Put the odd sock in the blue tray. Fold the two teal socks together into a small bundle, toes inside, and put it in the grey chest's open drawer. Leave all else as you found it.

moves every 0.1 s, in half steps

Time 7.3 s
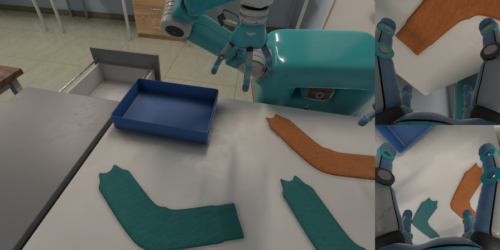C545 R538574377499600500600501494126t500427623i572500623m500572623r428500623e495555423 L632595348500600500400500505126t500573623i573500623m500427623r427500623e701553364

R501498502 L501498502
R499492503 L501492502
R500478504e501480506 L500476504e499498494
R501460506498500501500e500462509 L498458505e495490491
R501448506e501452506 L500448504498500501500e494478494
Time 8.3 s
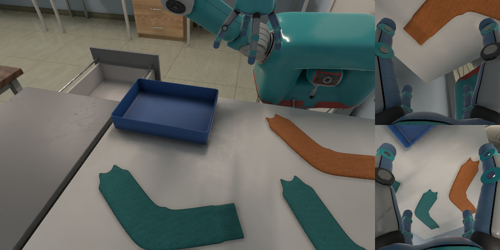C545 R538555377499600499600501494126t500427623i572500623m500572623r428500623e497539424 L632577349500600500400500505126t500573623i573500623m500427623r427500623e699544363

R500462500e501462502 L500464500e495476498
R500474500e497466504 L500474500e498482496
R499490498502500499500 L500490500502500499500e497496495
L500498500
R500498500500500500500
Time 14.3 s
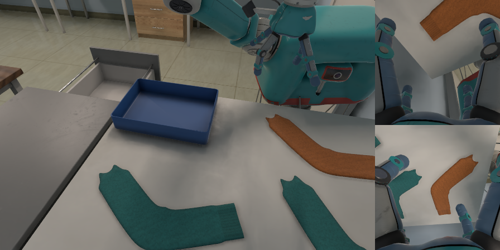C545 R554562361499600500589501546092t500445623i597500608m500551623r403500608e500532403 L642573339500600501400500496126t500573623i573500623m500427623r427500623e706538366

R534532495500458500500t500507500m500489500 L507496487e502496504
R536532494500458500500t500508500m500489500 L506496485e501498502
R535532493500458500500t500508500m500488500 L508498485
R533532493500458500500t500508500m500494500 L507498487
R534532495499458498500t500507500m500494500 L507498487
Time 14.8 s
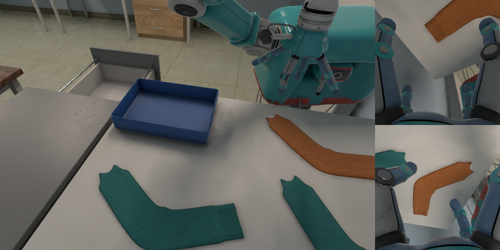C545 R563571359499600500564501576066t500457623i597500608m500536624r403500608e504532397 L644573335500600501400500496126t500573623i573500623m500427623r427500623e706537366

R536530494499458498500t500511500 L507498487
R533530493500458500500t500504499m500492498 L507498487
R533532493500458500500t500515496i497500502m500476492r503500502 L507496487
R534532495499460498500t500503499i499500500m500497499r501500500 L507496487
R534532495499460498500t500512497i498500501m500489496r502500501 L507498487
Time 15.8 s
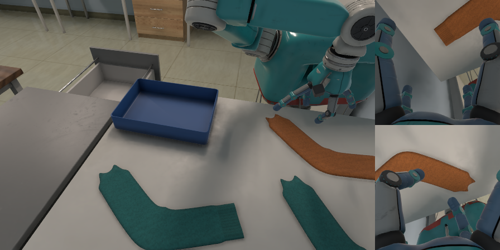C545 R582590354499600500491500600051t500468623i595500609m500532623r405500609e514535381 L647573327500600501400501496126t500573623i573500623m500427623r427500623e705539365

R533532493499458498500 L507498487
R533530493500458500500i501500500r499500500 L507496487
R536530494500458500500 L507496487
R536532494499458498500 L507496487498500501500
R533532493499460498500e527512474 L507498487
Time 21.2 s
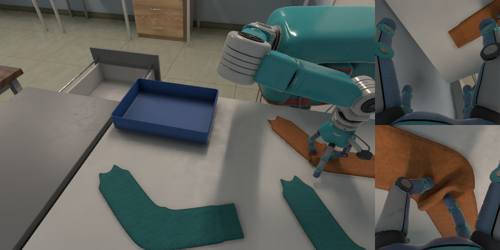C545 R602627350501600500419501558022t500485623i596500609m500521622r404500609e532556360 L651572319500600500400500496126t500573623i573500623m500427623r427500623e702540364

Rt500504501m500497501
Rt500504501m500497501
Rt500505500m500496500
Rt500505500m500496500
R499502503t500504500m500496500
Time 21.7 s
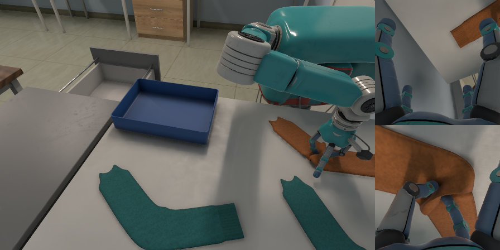C545 R602627350501600500419501558008t500493623i596500609m500515622r404500609e532555360 L651572319500600500400500496126t500573623i573500623m500427623r427500623e702540364

Rt500504501m500496501
Rt500504501m500496501
R498504501t500504500m500496500
Rt500502500m500494500
Rt500509494m500487493
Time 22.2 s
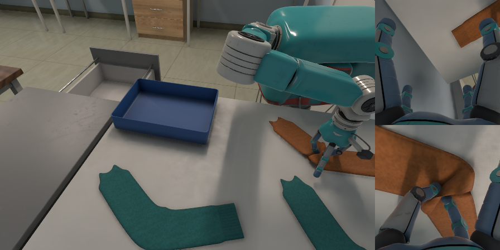C545 R602627350501600500419501558003t500497624i596500609m500513624r404500609e532555360 L651572319500600500400500496126t500573623i573500623m500427623r427500623e702540364

Rt500522484i497500502m500470478r503500502
Rt500532472i495500504m500459461r505500504
Rt500533470i495500504m500458458r505500504
Ri495500504r505500504
R498492501i495500504r505500504
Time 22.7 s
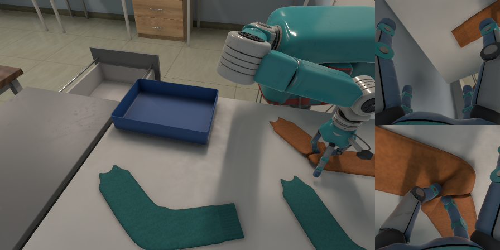C545 R602627350501600500419500558000t500498623i591500613m500511623r409500613e532555360 L651572319500600500400500496126t500573623i573500623m500427623r427500623e702540364

R493472504i494500504r506500504
R488448507i494500504r506500504
R479416511i494500504r506500504
R471394514i494500503r506500503
R462386518501498502500i495500503r505500503
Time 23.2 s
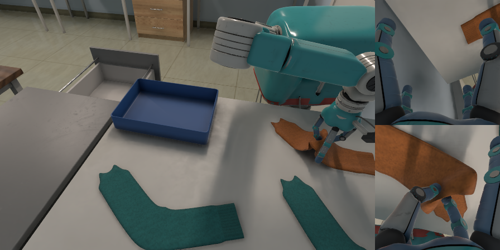C545 R597611351501600500419501558000t500498623i582500619m500511623r418500619e527548365 L651572319500600500400500496126t500573623i573500623m500427623r427500623e702540364

R452384521e457448551
R439390526501496502500i496500502r504500502
R426400531500496500500i498500501r502500501
R413414534500496500500
R404426537500494500500i499500500r501500500
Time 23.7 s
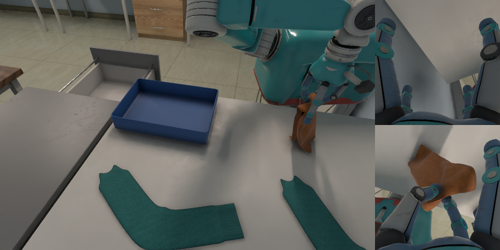C545 R580583359500600500417500556000t500498623i578500621m500511623r422500621e512538381 L651572319500600500400500496126t500573623i573500623m500427623r427500623e702540364

R397440540501492502500
R390452544501492502500i499500500r501500500
R385464544500492500500i499500501r502500501
R383472545500492500500
R383476545501492502500
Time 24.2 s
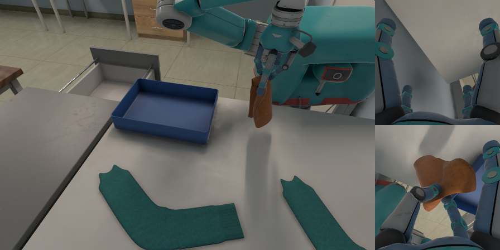C545 R550572370500600500413500550000t500498623i577500622m500511623r424500622e493543407 L651572319500600500400500496126t500573623i573500623m500427623r427500623e702540364

R397480540501494502500
R435486526i501500499
R470492512500498500500
R484496504i501500499
R485496506i499500500
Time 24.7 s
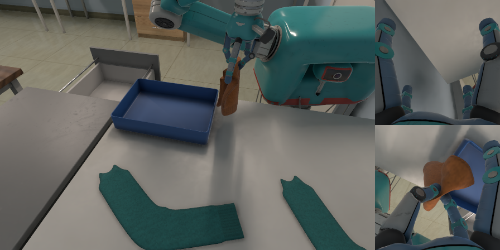C545 R534569376500600500412500547000t500498623i577500621m500511623r425500622e488548421 L651572318500600500400500496126t500573623i573500623m500427623r427500623e702540364

R484494509501498502500
R486494508
R485496506
R483496507499500498500
R483494507
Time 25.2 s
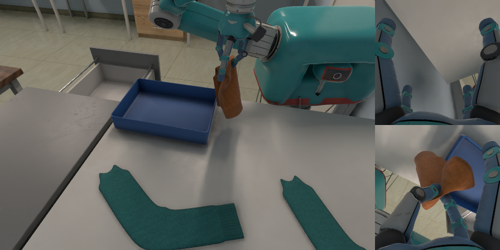C545 R530569378500600501411500546000t500498623i575500622m500511623r425500622e487549425 L651572319500600500400500496126t500573623i573500623m500427623r427500623e702540364

R486494508e502500520
R486494508500498500500e503494521
R484496509501498502500e503492526
R482494510
R483494507
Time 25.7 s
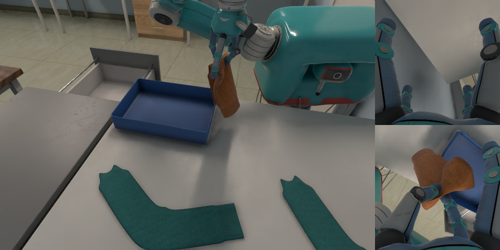C545 R526568380499600501411499545000t500498623i575500622m500511623r425500622e487548430 L651572319500600500400500496126t500573623i573500623m500427623r427500623e702540364

R477492508498498501500
R447488520498496501500
R423484530500494500500
R428486530e516486571
R451490520500496500500e515488549
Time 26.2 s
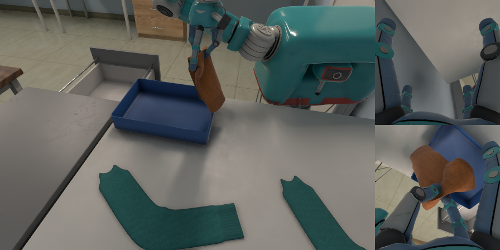C545 R512565385500600501409500542000t500498623i575500622m500511623r425500622e490546444 L651572319500600500400500496126t500573623i573500623m500427623r427500623e702540364

R476492511
R493496504
hold
hold
hold
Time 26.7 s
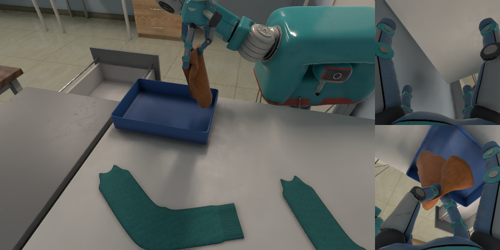C545 R509565386499600501409499541000t500498623i575500622m500511623r425500622e491546447 L651572319500600500400500496126t500573623i573500623m500427623r427500623e702540364

hold
hold
hold
hold
hold
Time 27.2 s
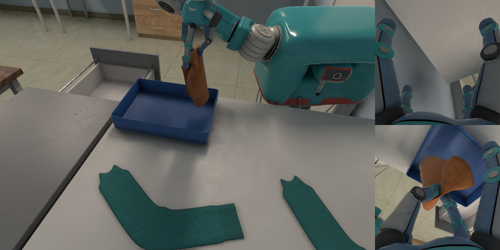C545 R509565386499600501409499541000t500498623i575500622m500511623r425500622e491546447 L651572319500600500400500496126t500573623i573500623m500427623r427500623e702540364

hold
R490522508499508498500
R478548514500518500500
R467570523498526501500
R457584526498532501500
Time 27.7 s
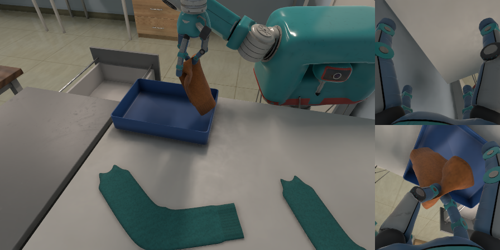C545 R505574389499600500414499552000t500498623i575500622m500511623r425500622e494545456 L651572319500600500400500496126t500573623i573500623m500427623r427500623e702540364

R448588526500532500500
R441584525500528500500
R436578521500524500500
R434572520498522501500
R430570518498520501500
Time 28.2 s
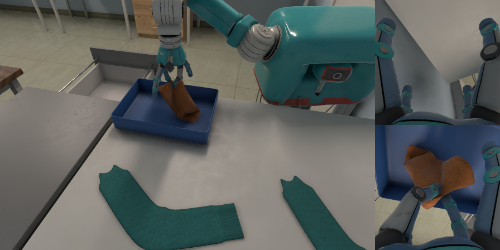C545 R489597395500600500430500571000t500498623i575500622m500511623r425500622e499545466 L651572319500600500400500496126t500573623i573500623m500427623r427500623e702540364

R428568519500518500500
R430566518501518502500
R433564516499518503500
R446552514498514501500
R461536512500510500500
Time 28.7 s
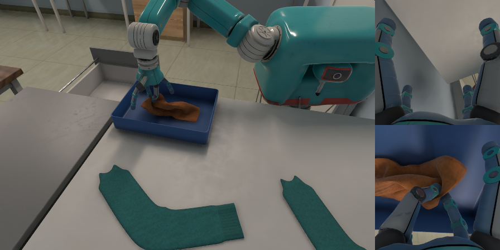C545 R472614399500600500442500581000t500498623i575500622m500511623r425500622e498545465 L651572319500600500400500496126t500573623i573500623m500427623r427500623e702540364

R481516506
R494504501
hold
hold
R501496502
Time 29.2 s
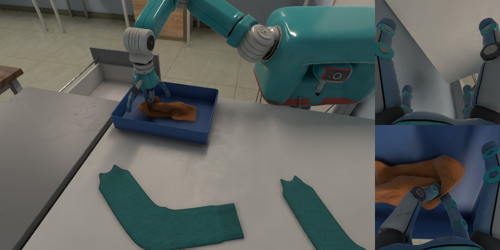C545 R469617400500600501444499583000t500498623i575500622m500511623r425500622e497546464 L651572319500600500400500496126t500573623i573500623m500427623r427500623e702540364

hold
R501486502t500524478i503500499m500464468r496500498
R500470500t500503493i512500494m500487489r488500494
R505444497t500478500i513500493m500514499r485500492
R516422491500502500500t500475500i513500491m500522500r484500489
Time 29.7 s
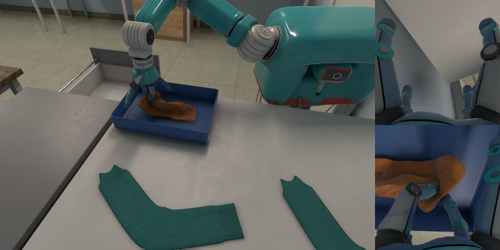C545 R469611400500600501444499583005t500493621i585500617m500511621r415500617e498545465 L651572319500600500400500496126t500573623i573500623m500427623r427500623e702540364

R544426472500504500500t500469501i510500493m500527502r490500492
R578448446500506500500t500484500i509500493m500515501
R599474430500508500500t500494500m500505500
R606492426499510498500m500500501r497500497e473504446
R607500425499510498500r497500497e467510431
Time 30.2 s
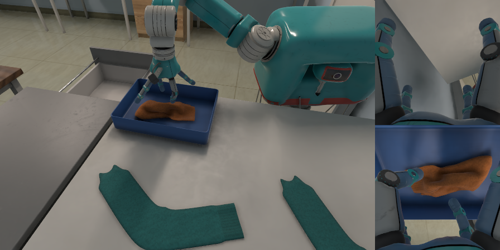C545 R489599385499600500449499586054t500466623i596500609m500534623r407500611e496543457 L651572319500600500400500496126t500573623i573500623m500427623r427500623e702540364

R607502425500510500500t500501500r497500497e466514416
R608504427502510499500m500499500r498500498e465522403
R608502427501510497500
R606502426499510498500r498500498
R606502426500510500500r498500498
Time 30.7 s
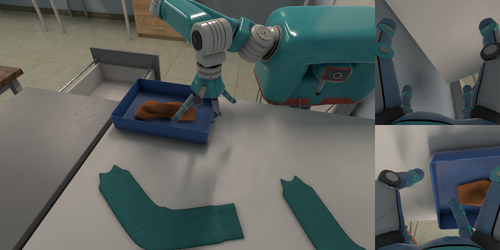C545 R518601365499600500457499590053t500467623i596500608m500533623r408500612e487550429 L651572319500600500400500496126t500573623i573500623m500427623r427500623e702540364

R607502425500510500500r498500498
R609502425500510500500r498500498
R608502427500510500500e541544357
R608502427500510500500e556530369
R608502427500510500500e570528378
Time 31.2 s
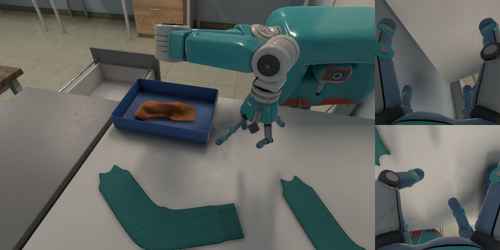C545 R546602344499600501465499594052t500467623i596500608m500533623r410500614e494562390 L651573318500600500400500496126t500573623i573500623m500427623r427500623e702540364

R608504427499510498500e582524387
R604514427497510499500e586522403
R601526431498510501500e587518418
R579554448
R546578468497504499500
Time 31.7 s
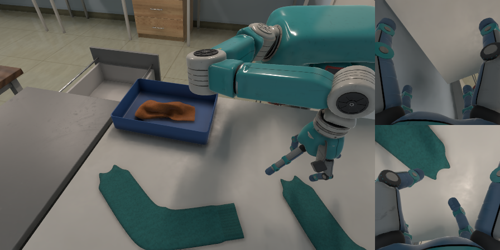C545 R573609325499600501473499596052t500467623i596500608m500533623r410500614e515569366 L651572318500600500400500496126t500573623i573500623m500427623r427500623e702540364

R517582489
R504562498
R499534503
R499512503
R499500503500500500500
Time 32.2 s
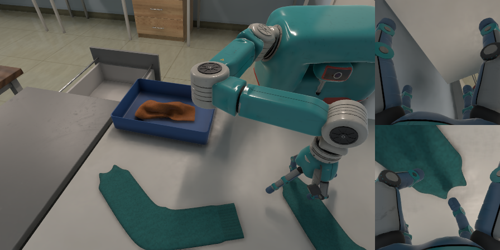C545 R575623323500600500474500597052t500467623i596500608m500533623r410500614e516576365 L651572319500600500400500496126t500573623i573500623m500427623r427500623e702540364

hold
hold
hold
hold
R499496503
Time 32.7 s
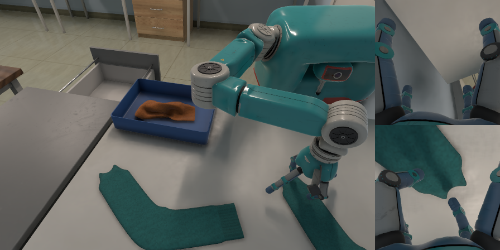C545 R575623323500600500474500597052t500467623i596500608m500533623r410500614e516576365 L651572319500600500400500496126t500573623i573500623m500427623r427500623e702540364

hold
hold
Rt500501501m500498500r494500495
R496504505t500504500m500494500
R489514508t500505500
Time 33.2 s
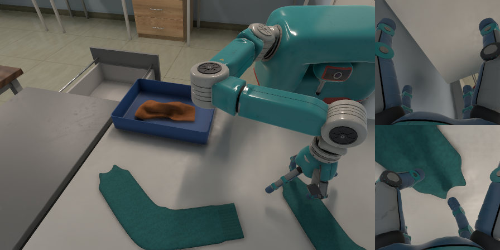C545 R574623323500600500474500597049t500468623i596500608m500531623r407500611e516576365 L651572319500600500400500496126t500573623i573500623m500427623r427500623e702540364

R489518508t500505500m500494500r497500497
R494516506t500505500m500494500
R499510503t500505500m500494500
R499502503t500505500m500494500
Rt500505500m500494500
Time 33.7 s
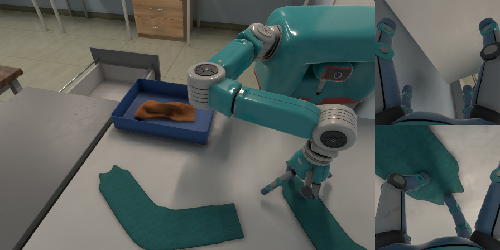C545 R573627324500600500474500597032t500476623i596500608m500522623r407500611e514578366 L651572319500600500400500496126t500573623i573500623m500427623r427500623e702540364

Rt500504500m500494500
R499502503t500504500m500494499
R499504503t500504500m500494499
Rt500504501m500494500
Rt500503501
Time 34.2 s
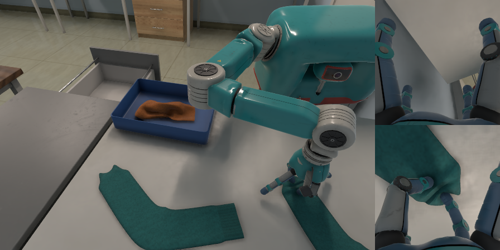C545 R573627324500600499474501597017t500484622i596500608m500514623r407500611e514578366 L651572319500600500400500496126t500573623i573500623m500427623r427500623e702540364

Rt500503501m500495500
R499504503t500504501m500494500
Rt500504501m500494500
Rt500504501m500494500
Rt500504500m500493501
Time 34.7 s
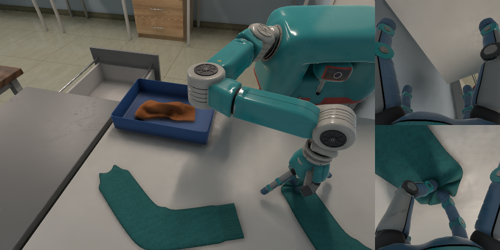C545 R573627324500600499474501597003t500491623i596500608m500507624r407500611e514578366 L651572319500600500400500496126t500573623i573500623m500427623r427500623e702540364

Rt500505500m500492501
Rt500502499m500490499
R500506500t500517489i498500501m500475483r499500499
R500506500t500529478i496500504m500459463r501500501
Rt500535470i495500504m500453448r504500503
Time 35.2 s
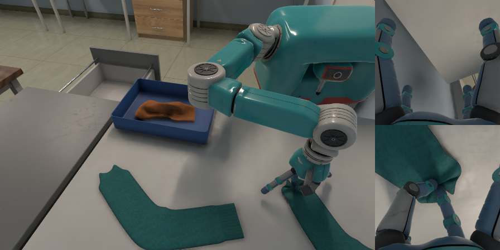C545 R573626325500600500474500597000t500490624i594500610m500503626r408500612e514577366 L651572319500600500400500496126t500573623i573500623m500427623r427500623e702540364

Ri495500504r505500504
Ri495500504r505500504
R498504501i495500504r505500504
Ri494500504r503500502
R500498500i494500504r502500501
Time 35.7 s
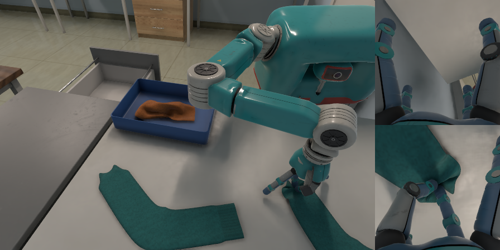C545 R573626324500600500474500597000t500491624i587500616m500502626r414500617e514577366 L651572319500600500400500496126t500573623i573500623m500427623r427500623e702540364

R496482497498494501500i495500503
R493462492496486500500i495500503m500454448r503500501
R490428485493474499500r504500502
R484400479491466500500t500524478i497500502r505500503
R478382473489460501500i498500501r506500503
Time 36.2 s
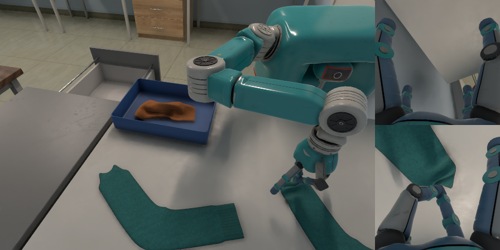C545 R570613321500600495458504591000t500499620i581500620m500502626r419500619e514571367 L651572319500600500400500496126t500573623i573500623m500427623r427500623e702540364

R476376472488458502500
R466378471487458505500r503500501e503440510
R453384469488458507500i499500500m500461447r502500501e501434515
R437396468489462508500e496434523
R421408468489466508500t500521481i496500502m500463454r505500502e489444529
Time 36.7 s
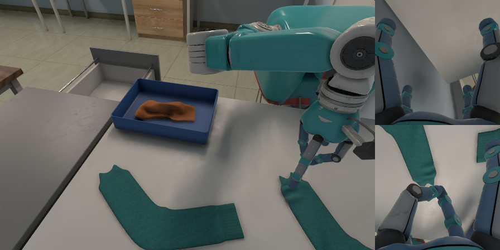C545 R559582312499599485427509568000t500500619i578500621m500504625r424500622e514555370 L651573319500600500400500496126t500573623i573500623m500427623r427500623e702540364

R406424469490468510500t500514488i494500503m500468468r506500503e485464526
R395440471491472512500t500507493i494500503m500475479r506500502e485478522
R391456471492478514500t500501498i494500503m500484489r506500502
R387466473492482514500t500494502i496500501m500495496r504500501
R385472474493484513500t500494502i503500498m500496497r495500498
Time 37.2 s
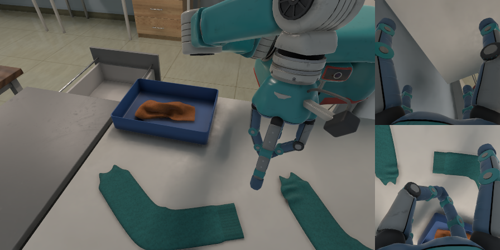C545 R531568304493597477413505549000t500499618i571500624m500505624r432500625e510548376 L651573318500600500400500496126t500573623i573500623m500427623r427500623e702540364

R384472475493484513500i508500496r489500495
R386480478493486513500i511500495m500496498r487500494
R385490481494488510500t500497502i510500495r489500495
R385504485498494508500t500493503i519500487m500502501r481500487
R389518492499500507500r484500489
